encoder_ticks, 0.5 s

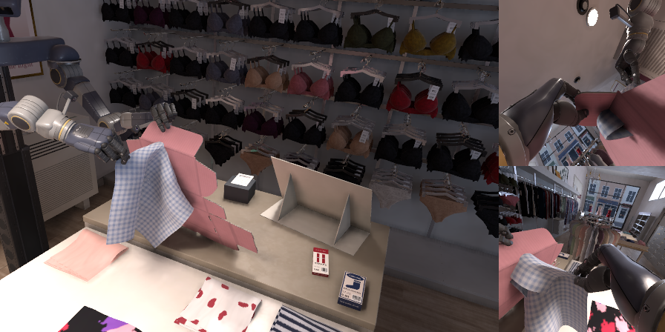R joints 27 86 -64 40 94 -42 2, 790 -170 431, 29 52 -80, 93 5 37, 0, tips 15 36 126, 24 50 126, 6 50 125, -10 43 56, -22 42 51. L joints 0 59 -5 45 109 -41 -110, 776 19 459, 79 -55 -27, -4 40 -92, 0, tips 15 -41 124, 24 -51 125, 6 -56 125, -10 -43 56, -22 -42 51. Torso joints 741. Base. Camera 1460 -783 820, -40 82 -41, 88 46 7
2353,3031,1320,2503,3117,1565,2071,0,15,36,126,24,50,126,6,50,125,-10,43,56,-22,42,51,2046,2717,1988,2558,3292,1585,792,0,15,-41,124,24,-51,125,6,-56,125,-10,-43,56,-22,-42,51,741,0,0,2048

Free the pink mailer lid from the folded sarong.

2355,3031,1321,2502,3117,1563,2069,0,19,70,110,19,33,118,5,36,117,-10,44,55,-21,42,51,2049,2717,1988,2559,3292,1584,795,0,23,-68,111,18,-30,113,5,-45,119,-10,-43,56,-21,-42,50,741,0,0,2048
